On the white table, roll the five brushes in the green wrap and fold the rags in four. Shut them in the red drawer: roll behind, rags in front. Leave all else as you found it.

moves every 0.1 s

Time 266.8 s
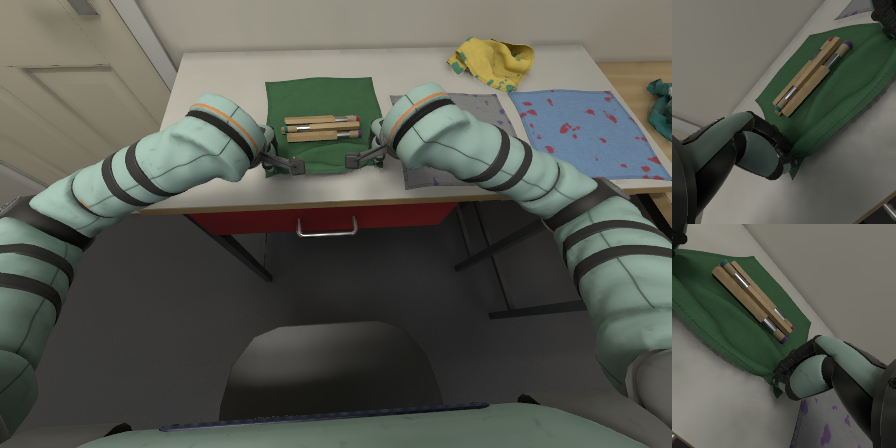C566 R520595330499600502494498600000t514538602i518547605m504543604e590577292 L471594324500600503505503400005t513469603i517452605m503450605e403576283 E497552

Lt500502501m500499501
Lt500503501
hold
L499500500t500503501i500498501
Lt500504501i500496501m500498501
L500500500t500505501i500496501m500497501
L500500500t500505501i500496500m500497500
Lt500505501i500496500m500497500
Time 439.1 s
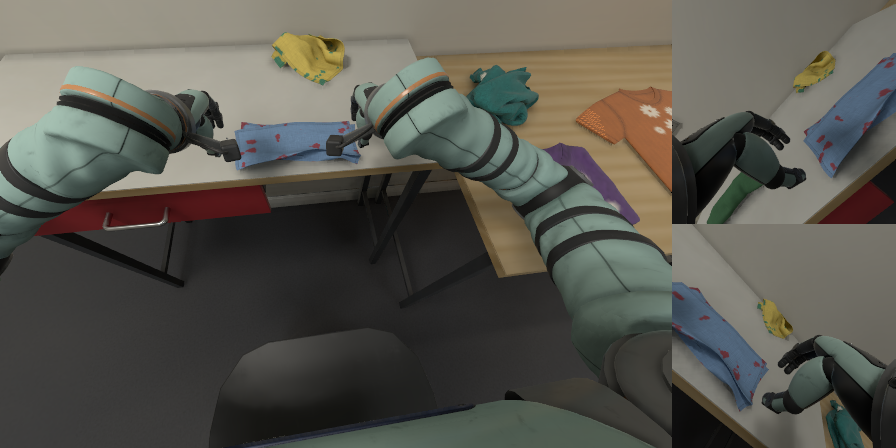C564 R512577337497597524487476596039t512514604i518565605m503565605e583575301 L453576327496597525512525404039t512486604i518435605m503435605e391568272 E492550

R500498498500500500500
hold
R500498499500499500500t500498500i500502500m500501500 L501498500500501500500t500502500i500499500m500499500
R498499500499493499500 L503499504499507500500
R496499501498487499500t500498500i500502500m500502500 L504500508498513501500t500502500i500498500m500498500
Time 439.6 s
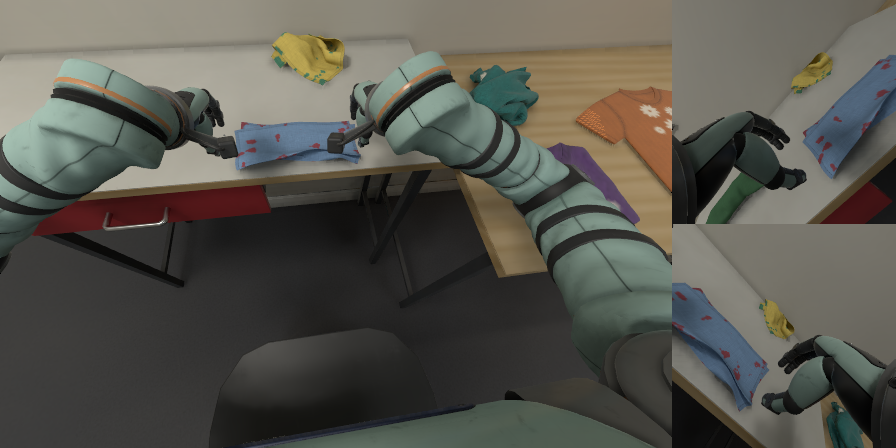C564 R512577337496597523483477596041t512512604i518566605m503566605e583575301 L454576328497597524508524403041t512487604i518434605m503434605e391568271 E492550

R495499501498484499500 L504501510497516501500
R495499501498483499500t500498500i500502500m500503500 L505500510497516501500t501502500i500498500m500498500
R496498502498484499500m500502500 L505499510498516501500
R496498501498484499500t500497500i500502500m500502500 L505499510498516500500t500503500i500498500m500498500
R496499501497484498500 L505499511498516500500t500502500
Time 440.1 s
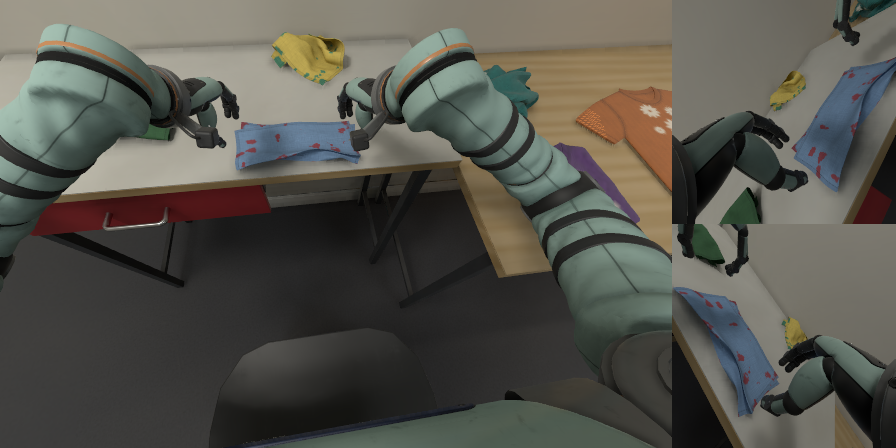C564 R509577338493598516454482587046t512510604i518569605m503569605e586575299 L456577334502598518478518404046t513490604i518432605m503431605e391570270 E492550

R496499502497484498500t500497500i500502500m500502500 L506499512498516501500t500502500i500498500m500498500
R495499502498484499500 L506499512497517501500t500502500i500498500m500498500
R495499502498484499500i500502500m500502500 L505499511497517501500t500502500i500498500m500498500
R495499502497484499500t500499500i500502500m500502500e494504501 L505499511498516500500t500502500i500498500m500498500
R495499502497484499500t501498500i500502500m500502500 L505499511498516500500t500502500i500498500m500498500
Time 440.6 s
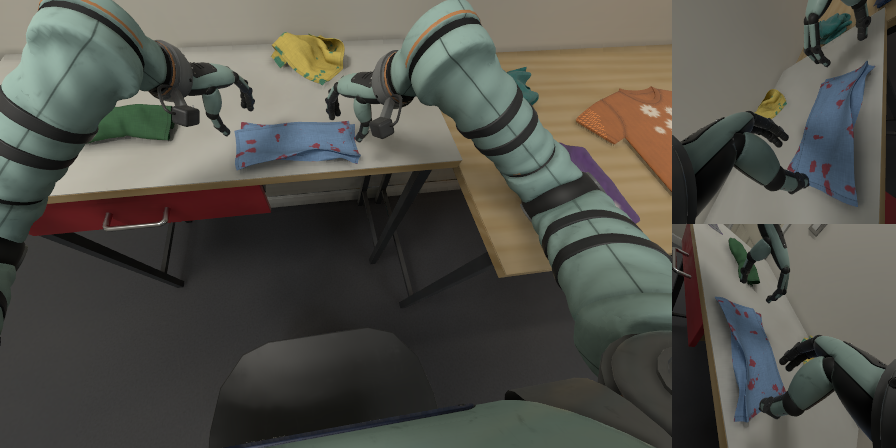C564 R505578339492599509429488569051t512507604i518571605m503571605e586576299 L459577340505599512449513415051t513492605i518429605m503429605e394570273 E492550

R495499502498484499500i500502500m500502500 L504499511498516501500t500502500i500498500m500498500
R494499502498483498500 L505499511498516501500
R489501500498483498500 L511501510498517502500
R483503499499483498500 L517503510499517502500
R481504498500482498500 L519504509499517502500
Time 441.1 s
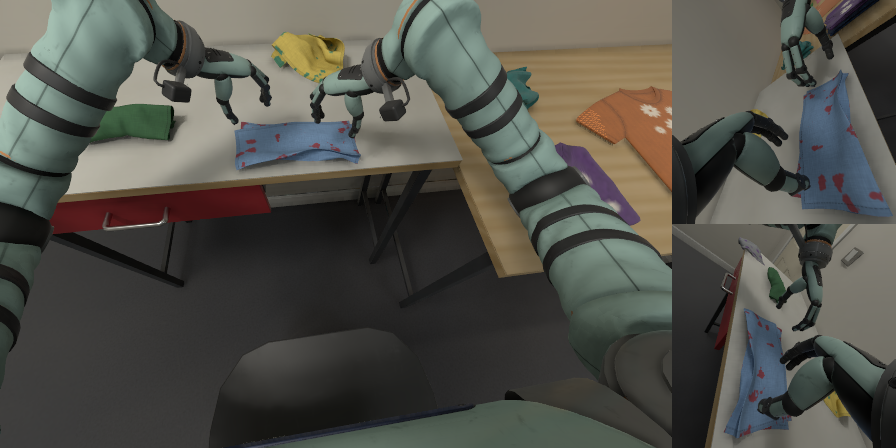C564 R499579340494600503410493543054t513506604i518573605m503573605e581575301 L464578346505600506424508436055t513494605i518427605m503427605e402568280 E492550

R480505497500482498500 L518504508499518502500
R481504498500482498500 L518504508499518502500
R482504498500482498500e476501505 L519504508499518502500
R482504497499482498500 L519503508500518502500
R482504497499483499500 L517503507500517501500
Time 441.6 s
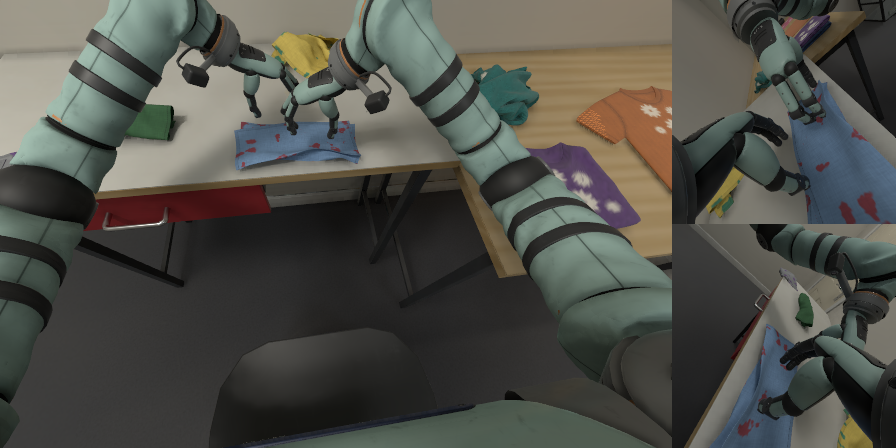C564 R489582338498600500400498510054t513506604i518573605m503573605e569574304 L474581351503600501406503466055t513494605i518427605m503427605e415564288 E492550

R485506497500486499500 L513505505500514501500
R488508497501490500500 L510507502500510500500
R491510498501491500500 L509509500501509500500
R493510498500492500500 L509510500501508500500
R495505498500495500500 L506506500500505500500
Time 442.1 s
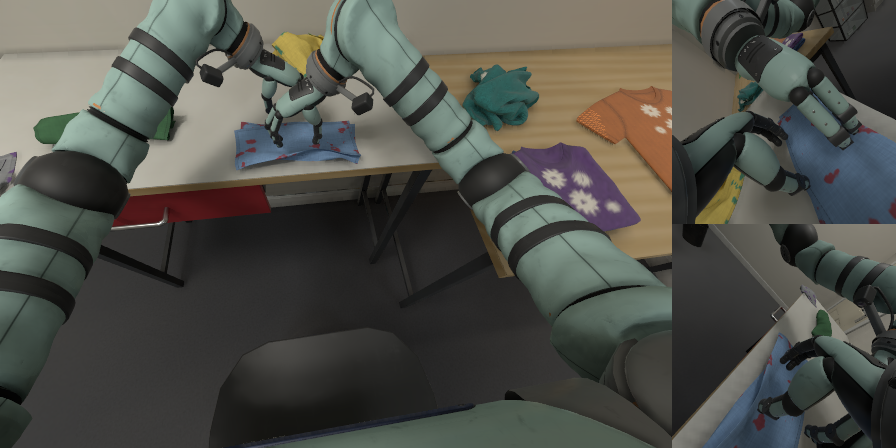C564 R482588337498600499401498488054t513506604i518573605m503573605e561575305 L480587353503600501401503486055t513494605i518427605m503427605e424564291 E492550

hold
L500498498
hold
R501499499t500501500i500499500m500499500 L500499498t500499500i500502500
R501504500 L500504499i500501500m500501500
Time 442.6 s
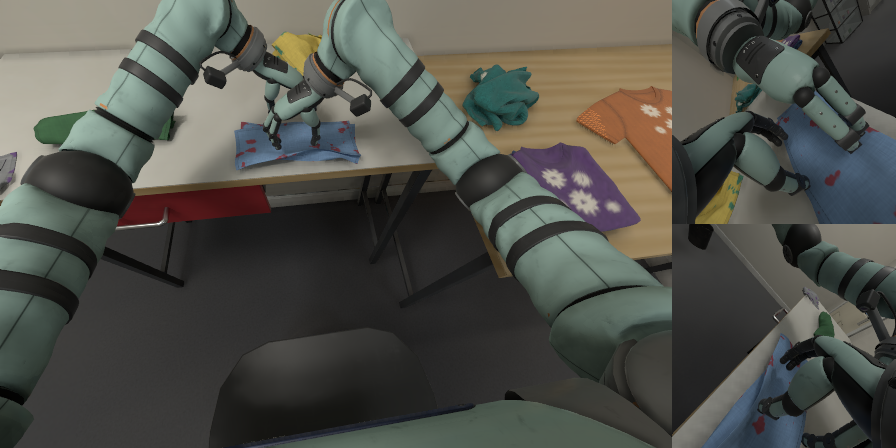C564 R482588337498600499401498487054t513506604i518573605m503573605e561575305 L480587353503600500401503488055t513494605i518427605m503427605e425564291 E492550

R500508501t500502500i500498500m500498500 L500509500t500498500i500502500m500502500
R499510500t500505500i500497500m500499500 L501510499t500495500i500503500
R499509499t500501500i500499500m500498500 L501510499t500499500i500501500
R500506500m500499500 L500507499m500501500
R501504500 L499504499t500501500
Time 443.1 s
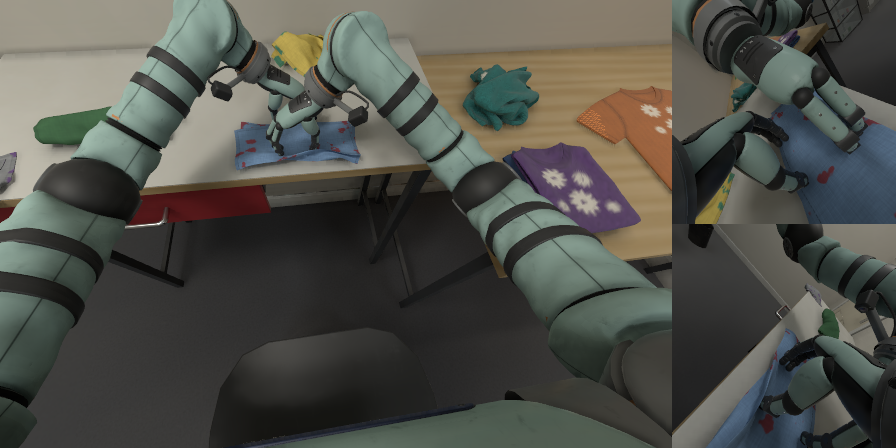C564 R481594338498600499401498487049t513509604i518571605m503571605e560578303 L480593354503600500401503488050t513491605i518430605m503429605e426566290 E492550

R500503500 L499502499
R500502499 L500502499
R500502499 L500503499
R500504499 L500503499
Rt500500501
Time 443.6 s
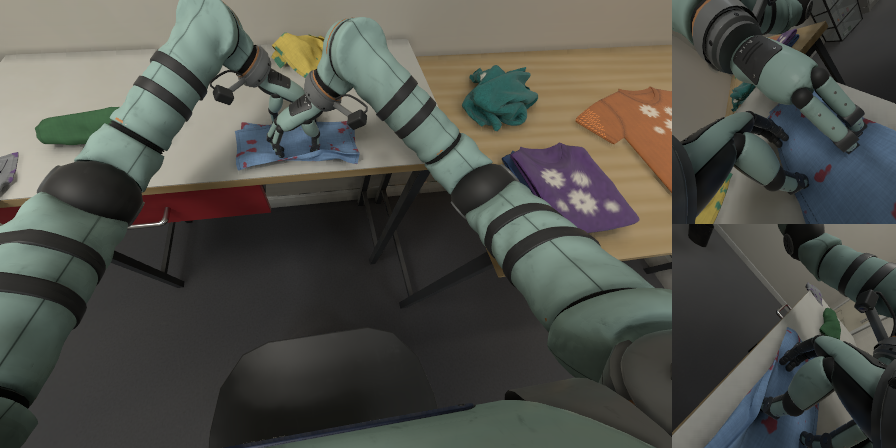C564 R481595338499600500401499487050t512507604i518571605m503571605e560579304 L480594354503600501401503488050t512492604i518430605m503429605e426567291 E492550

hold
R500504500 L499503500t501499500
hold
Rt501503500i500498500m500498500 Lt501497500i500502500m500502500
Rt501505500i500496500 Lt501492500i500505500
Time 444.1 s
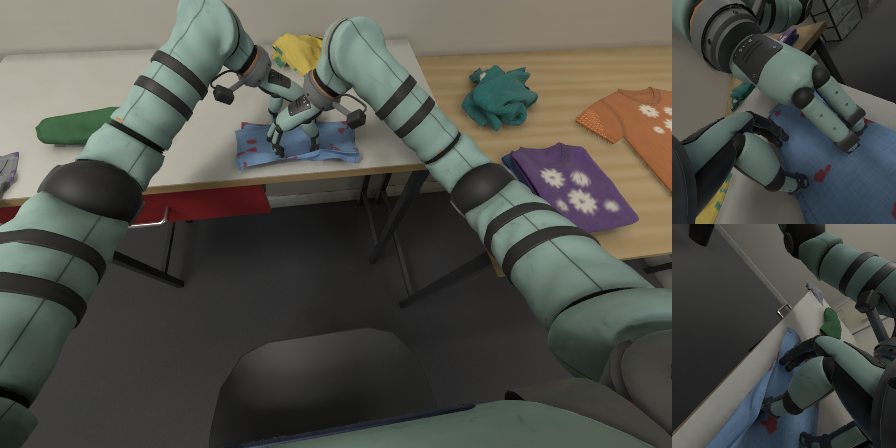C564 R481595339499600500401499487050t512507605i518570605m503570605e560578304 L480594355502600501401502488050t512492604i518430605m503430605e426567291 E492550

Rt501516498i500489499m500495499 Lt501485499i500510500m500505500
Rt502526496i500484498m500492499 Lt502479497i500512499m500507499
Rt503530494i500482497m500490499 Lt502479496i500512498m500508499
Rt502520496m500491499 Lt501487497i500509498m500507499
Rt501505499i500494500m500493500 Lt500497500i500504500m500505500
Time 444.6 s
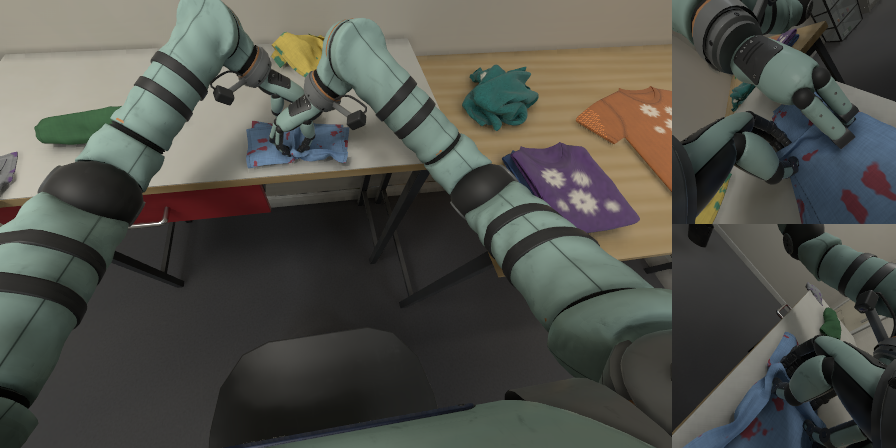C564 R481595338498600499401498487010t514533601i518553603m503558603e560579303 L480595354503600501401503488016t514470601i518445603m503440603e426567291 E492550

Rt500497502 Lt499503502i500501501
Rt499495502i500499501 Lt499505502i500499501m500501501
Rt499495502i500501501m500500501 Lt500505502m500500501
Rt499491502i500505501m500503501 Lt500508502i500496501m500498501
Rt499487502i500510502m500507501 Lt500511502i500492501m500496501
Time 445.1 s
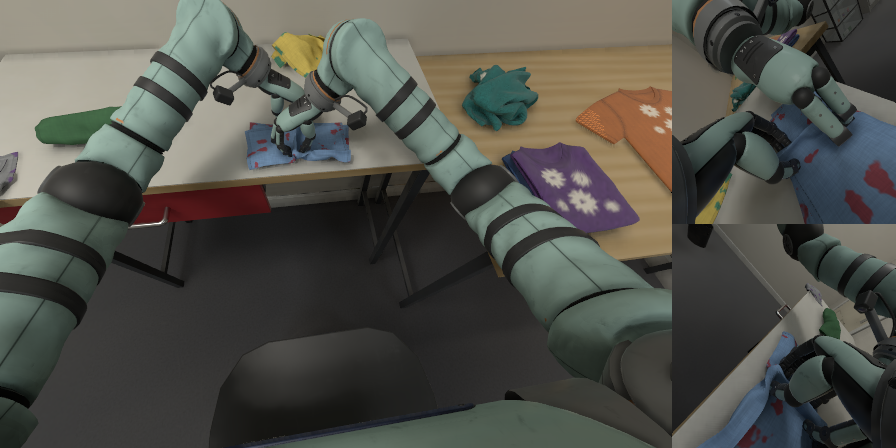C564 R481595338498600500401498487014t513528603i517553604m503557604e560579304 L480594354503600501401503488019t513474603i518444605m503441604e426567291 E492550

Rt499486502i500511502m500508501 Lt499512502i500492501m500495501
Rt500486502i500511502m500507501 Lt499512501i500493500m500495501
Rt500487502i501510501m500505501 Lt499511501i500495500m500496501
Rt500488501i501509500 Lt500510501
Rm501500500 Lt500509501i500499501
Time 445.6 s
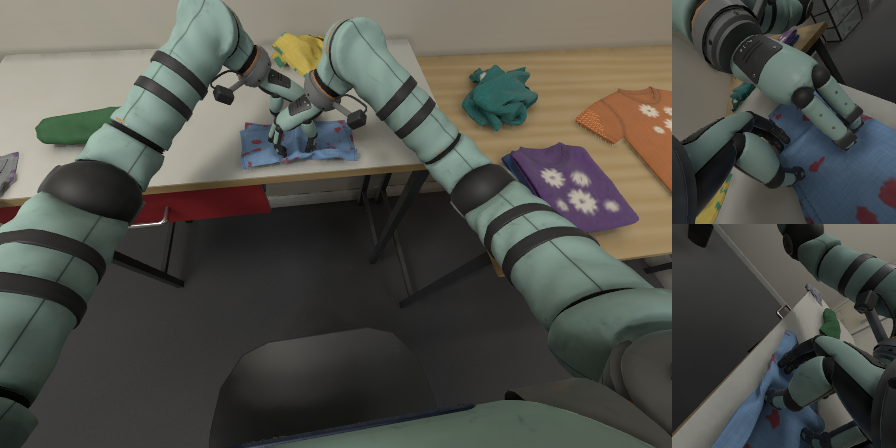C564 R481595338498600500401498487036t512517604i518566605m503565606e560579304 L480594354503600501401503488036t512484604i518435605m503436605e426567291 E492550

Rt500490500m500499500 Li500501500
Lt500507500
Rt500499500i500497500m500497499 Lt500501500m501500500
Rt500502501i500496501m500497500 Lt501489498i500506499m500503499
Ri500495500 Lt502478496i500512498m500507499
Rt501509499i499494499m500497499 Lt503469490i499518495m500510497
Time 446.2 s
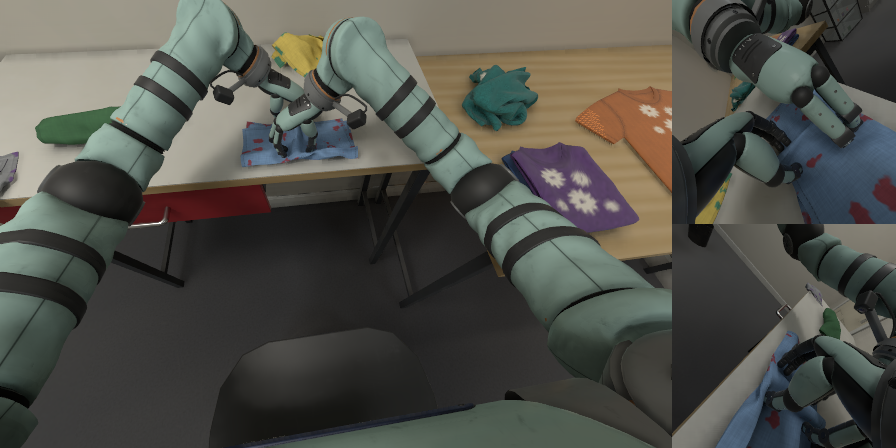C564 R481595338498600500401498487034t512516605i518564605m503562605e560579304 L480595354503600501401503488020t514474602i518444604m504440604e426567291 E492550

Rt502521495i499486497m500493498 Lt502477492m500509498
Rt502525493i499485497m500492498 Lt500492498i500507499
Rt501515496i500491498 Lt499503503i500501501m500501501
Rt500505499i500495500m500496500 Lt499504503i500500501
Rt500497502i500500501m500498501 Lt499509503i500497501m500498501
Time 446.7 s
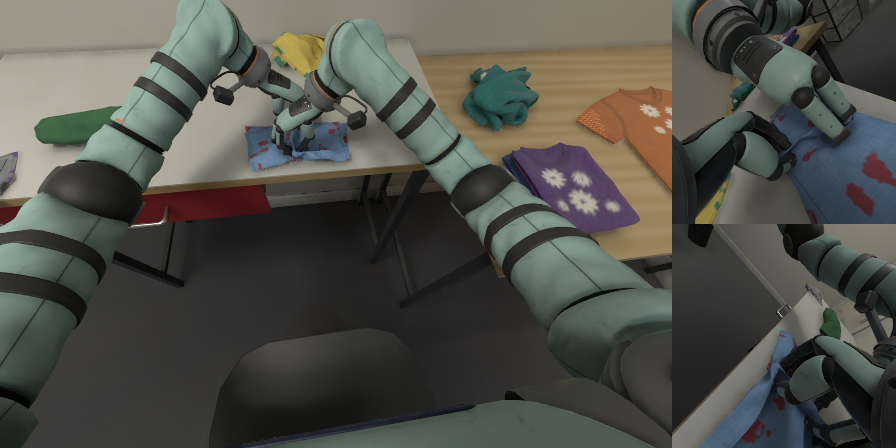C564 R481595338498600500401498487005t514535600i517551603m503554603e560579303 L480595354503600501401503488006t514466601i517449603m504446603e426567291 E492550

Rt500495502i500501501 Lt499513503i501493502m500496502
Rt499495502i500502501 Lt499514503i501492502m500495502
Rt499495502 Lt499513503i501491502m500495502
Rt499495502i501503502m500500501 Lt500512502i500493501
Lt500511501i500494501m500497501
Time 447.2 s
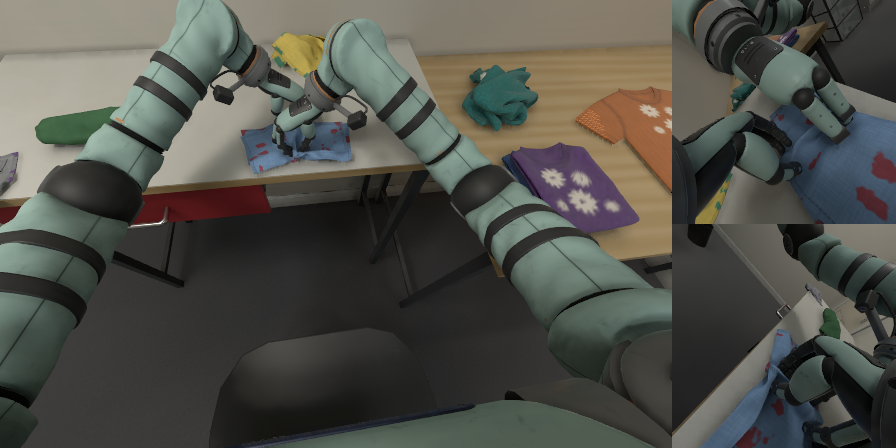C564 R481595338498600500401498487009t513530603i517552604m503553604e560579304 L480594354503600501401503488025t513478604i518440605m504441605e426567291 E492550

Rt500496502 Lt500510501
Rt500496501i500503501 Lt500499500i500501500m500499500
Rt500495501i500504501m500502500 Lt500490499i500506499m500503500
Rt500493501i500505501m500503500 Lt501480495i500512497m500506498
Rt500493501m500504500 Lt503474491i499517495m500509497
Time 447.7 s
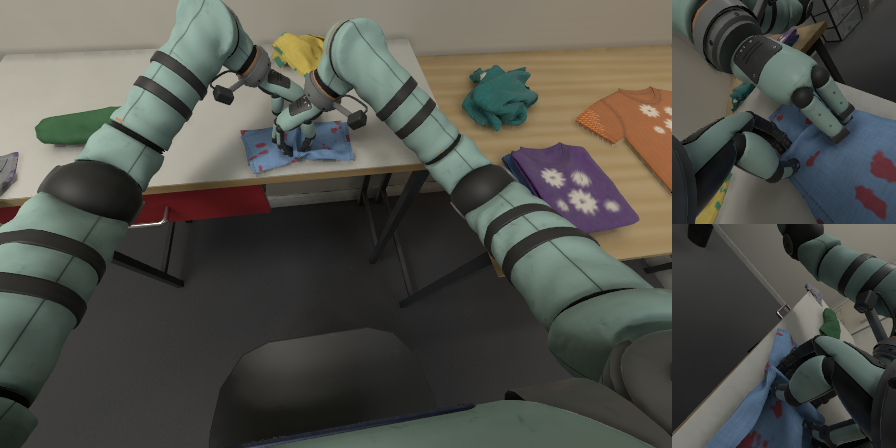C564 R481595338498600500401498487013t513528603i517552604m503555604e560579304 L480595354503600501401503488010t513468602i518447604m504445604e426567291 E492550

Rt500492501i500506501m500504501 Lt502482493i499511496m500506498
Rt500492502i500507501 Lt501495499i500504499m500502500
Rt500496502i500503502m500499501 Lt499498500i500503499
Rt501502500i500499500m500499500 Lm500502500
Rt501509498i500494499m500497499 Lt499500501i500503500
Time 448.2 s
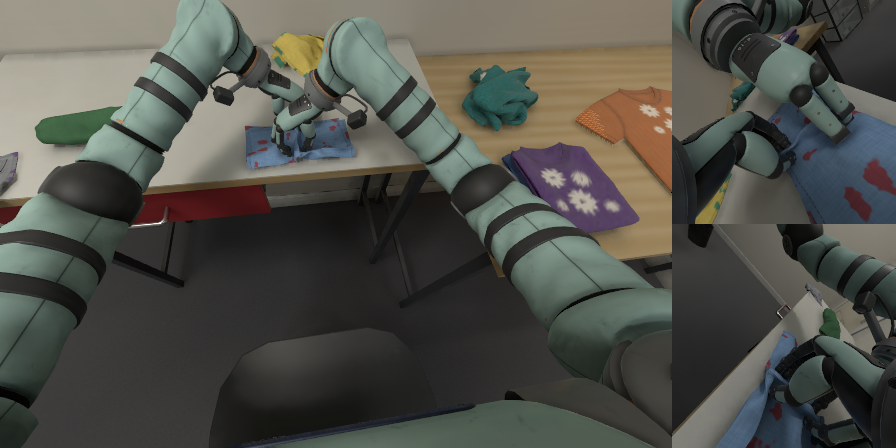C564 R481595338498600500401498487016t513526604i517554605m503556605e560579304 L480595354503600501401503488003t515463601i517449603m504446603e426567291 E492550

Rt502514496i500490497m500495498 Lt499503502i500501501m500501501
Rt501514495 Lt499501501
Rt502517493i500488496m500494498 Lt500494498i500505499m500504500
Rt502518492i499488495m500494498 Lt500491497i500507498m500505499
Rt503522488i499484493m500493497 Lt501484493i500512496m500507498
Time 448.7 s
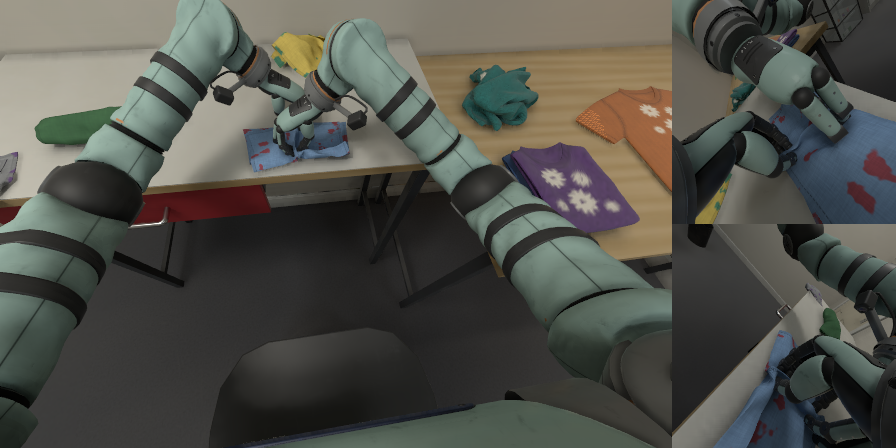C564 R481595338498600499401498487000t513536601i517548603m503550603e560579303 L480595354503600501401503488003t515464602i517450604m503448604e426567291 E492550

Rt503523487i499483492m501493497 Lt502481490i500514494m500508497
Rt504523487i500482492m501492497 Lt502476486i499518492m501510496
Rt504523487 Lt502475486i499518491m501510496
Rt504524486i500481491m500492497 Lt501475485i497519491
Rm500492497 Lt501475485m500509496
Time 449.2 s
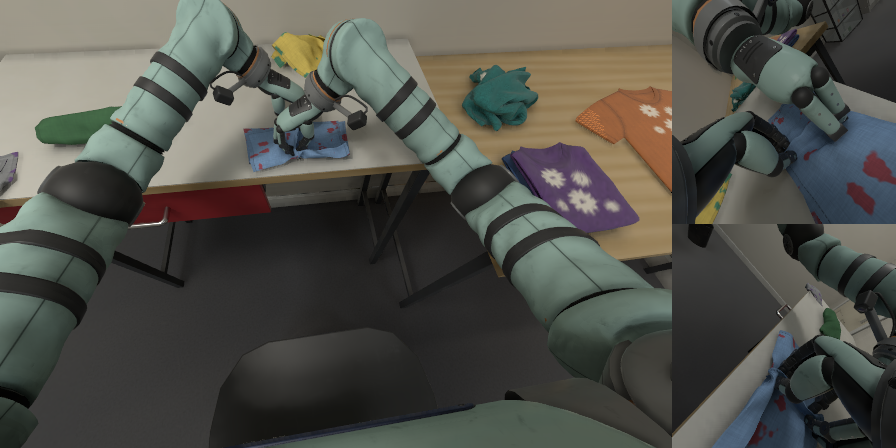C564 R481595338498600500401498487000t513536601i517548604m504549603e560579304 L480595354503600501401503488000t516463602i518450604m504452604e426567291 E492550

Lt502475485i500520491
Rt504525486i499480491 Lm500509496
Rm500491496 Lt501474485
Li499521490
Rt504526485i499480490
Rm501490496
hold
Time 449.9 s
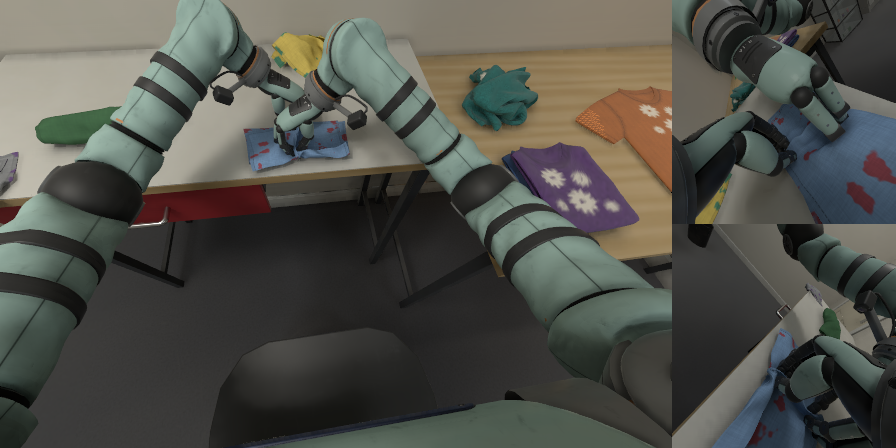C564 R481595338498600500401498487000t513536602i517548604m503549604e560579304 L480595354503600501401503488000t515463602i516450604m503452604e426567291 E492550

R501499500500500499500i499479490 L500498500500500501500
R501495500 L500494500500500502500
R500492499500500498500t504527485 L500490500
R500488498m500490495 L500486498500500501500
R501484497t504528484i498479489m500489495 L500483497m501509496
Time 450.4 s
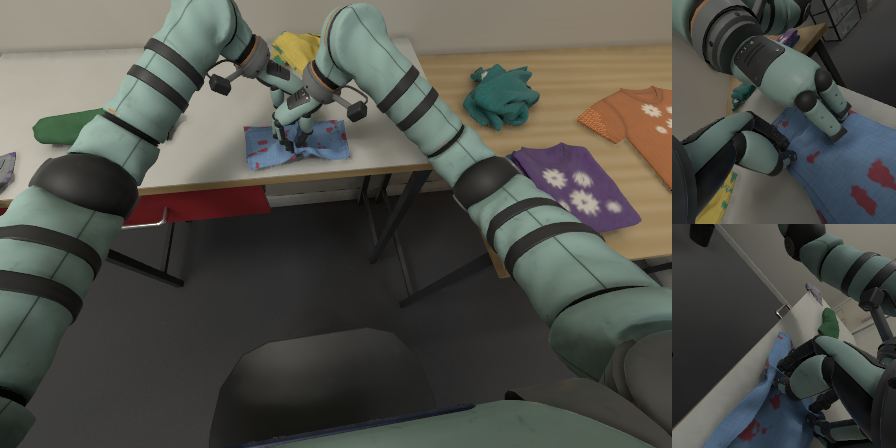C564 R481591338500600499401500487000t514536602i519547605m503549604e560576304 L480590354501600500401501488000t515462602i516450605m503452604e426565291 E492550

R501481497 L500481498
R500481498e495491504 L501480499
R500481500i499478489 L501480499
R500481500 L501481499
R500481500 L501482499
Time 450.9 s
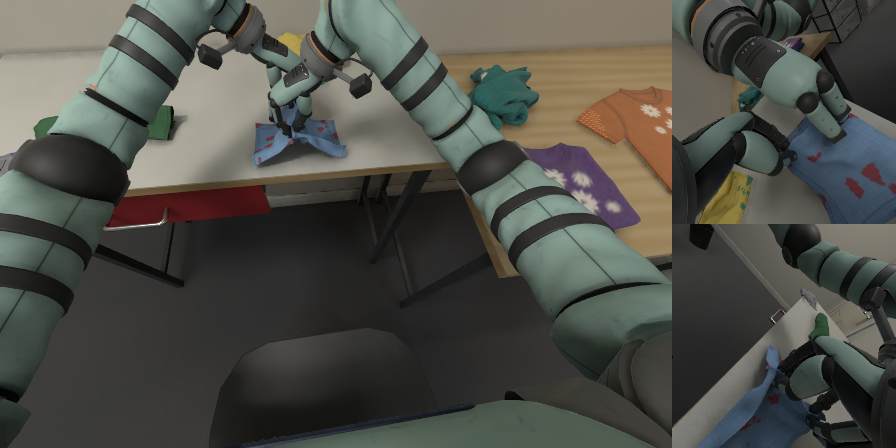C564 R481581338500600500401500487000t513536603i517547605m503548605e560570307 L481580354501600500401501488000t515462602i516450605m505453604e426559293 E492550

R500488500t504529483 L500488498
hold
R500499499
Rm501489495
Ri499477488
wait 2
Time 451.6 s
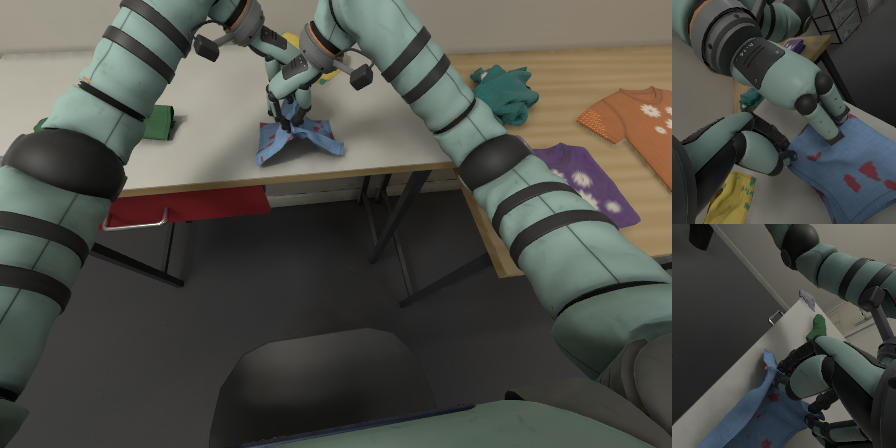C564 R481579338500600499401500487000t513536603i518547605m502548605e559568308 L481578354501600500401501488000t515462602i516450605m505453604e426557293 E492550

hold
R498490498 L498491498
R496482496 L496482497
R496479495 L495479496
R496479495m502489494 L496479496
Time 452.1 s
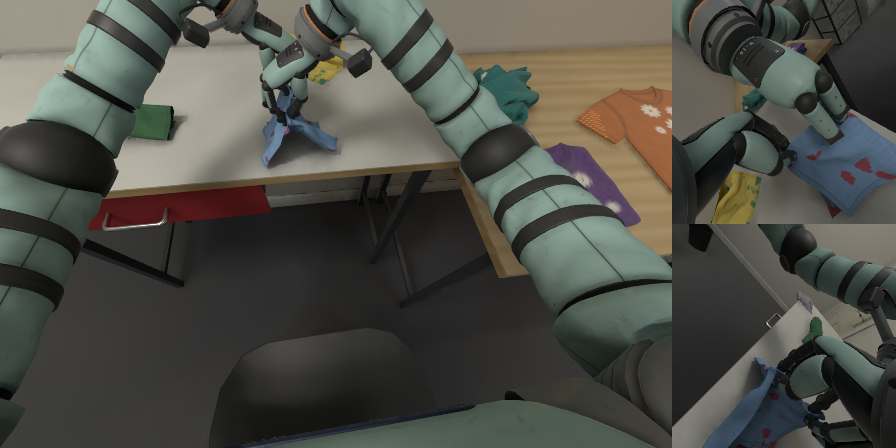C564 R480574337500600500401500487000t513536603i518547605m502547605e558564309 L479573353501600500401501488000t515462602i516450605m505453604e425554293 E492550

R496480496 L495480497
R495482497 L494482496
R487487494 L487487493
R478492489 L478492489
R472494486e477498499 L473496486
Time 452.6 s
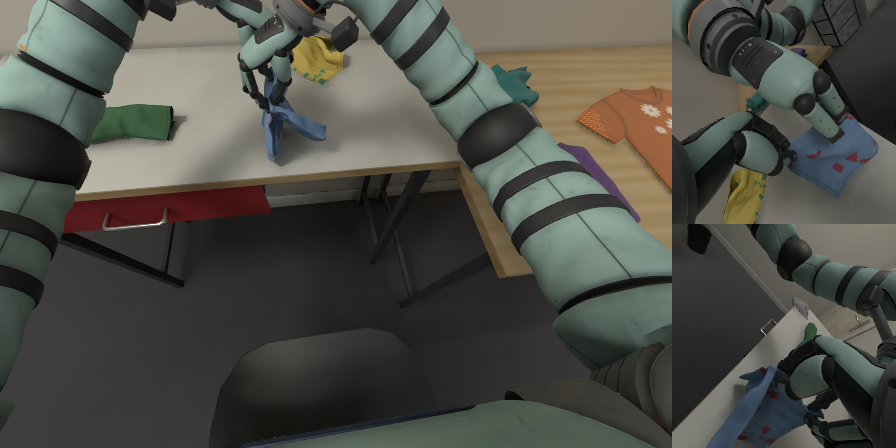C564 R474566335500600499401500487000t514536603i518547605m503548605e553558310 L473565350501600500401501488000t516462602i516450605m505453604e419551292 E492550

R471494484e475498498 L472497484
R473495484 L472496485e480506491
R475495486 L474495487
R476497488500500501500 L476497489499500502500
R475499490500500502500 L476499490
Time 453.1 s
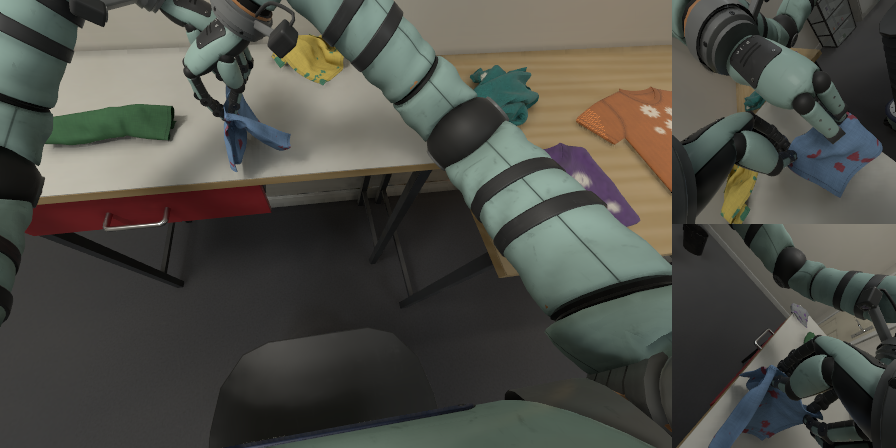C564 R459564328500600499401500487000t514536603i518547605m503548605e542556309 L458564343500600501401500488000t516463602i516450605m505453604e407554287 E492550

R476501490500500503500 L476500490499500502500
R476501490500500503500 L475501489500500503500
R476501490500500503500e487495497 L475500489500500503500
R479501490500500503500 L478499491499500502500
R488500494 L487498495
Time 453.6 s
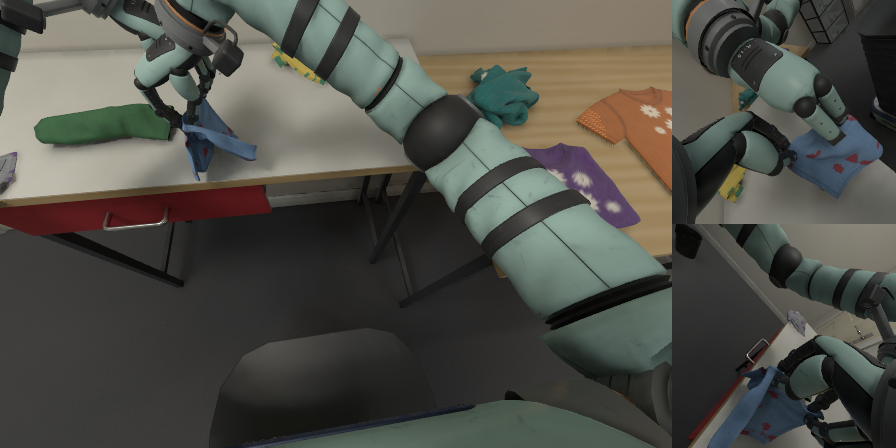C564 R445566323496600499401496487000t514536603i518547605m503548605e533554307 L445564338496600500401496488000t516463602i516450605m505453604e397553281 E492550

hold
L501499499
R502499499
hold
hold
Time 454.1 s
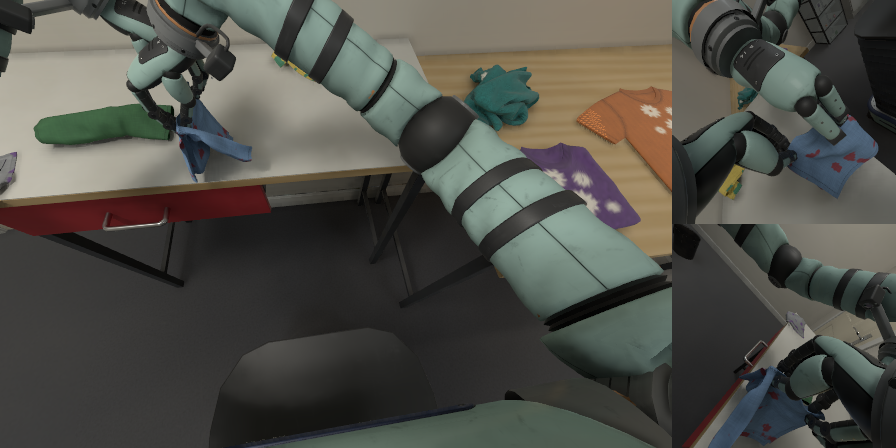C564 R444566322495600499401495487000t514536603i518547605m503548605e532554307 L443565338496600500401496488000t516463602i516450605m505453604e396553280 E492550

hold
hold
hold
hold
hold
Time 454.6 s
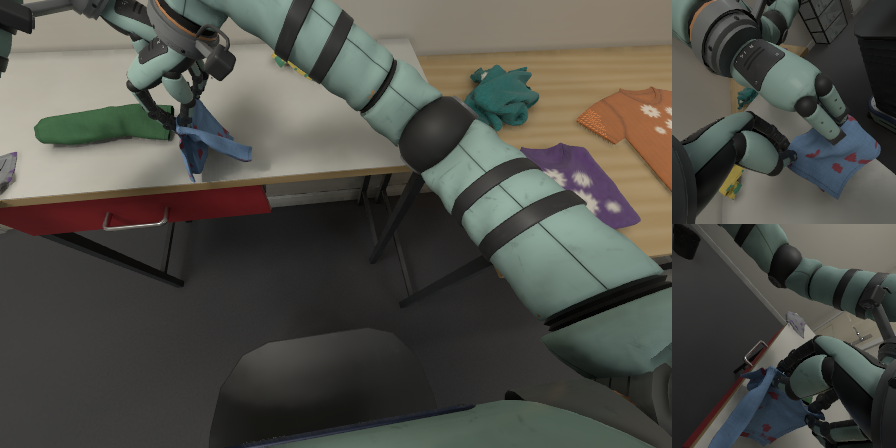C564 R444566322495600499401495487000t514536603i518547605m503548605e533554307 L443565338496600500401496488000t516463602i516450605m505453604e397553280 E492550

hold
hold
hold
hold
hold
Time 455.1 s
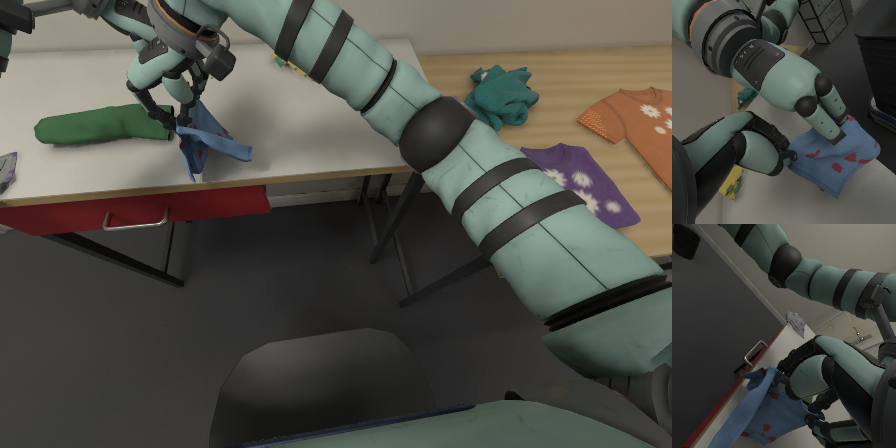C564 R444566322495600499401495487000t514536603i518547605m503548605e533554307 L443565338496600500401496488000t516463602i516450605m505453604e397553280 E492550

hold
hold
hold
hold
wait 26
R504498499 L504498500
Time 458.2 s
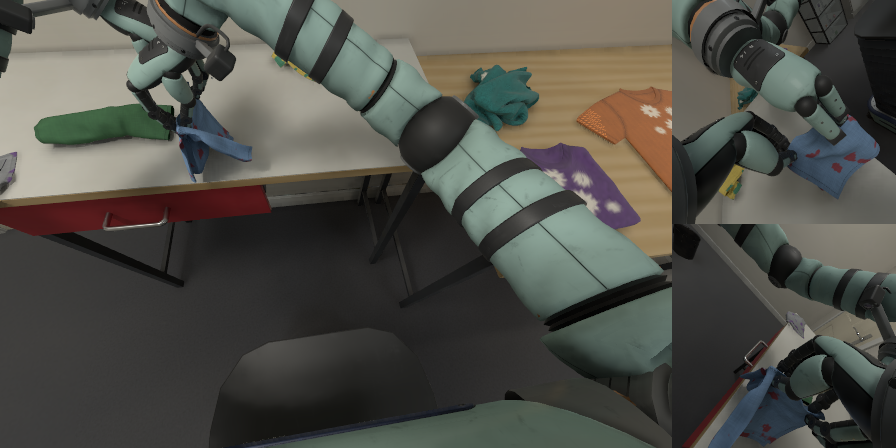C564 R444566322495600499401495487000t514536603i518547605m503548605e533554307 L444565338496600500401496488000t516463602i516450605m505453604e397553280 E492550

R518497503501500499500 L515499503
R532496507 L528499506500500499500
R538496509500500498500 L536497508501500498500
R538497510500500497500 L537497509501500498500
R537497509500500497500 L536497508501500497500e527503514
